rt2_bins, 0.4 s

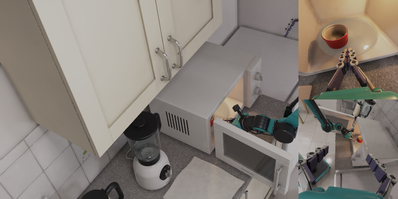R 241 -408 341, 71 39 -59, 53 -85 8, 116. L 605 -327 19, 48 -68 -55, -76 -64 11, 0. Camera 906 881 1471, 1 -71 -70, -98 15 -16

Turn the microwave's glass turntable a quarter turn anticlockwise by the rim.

0 128 128 128 128 128 128 0 112 114 128 127 128 122 255
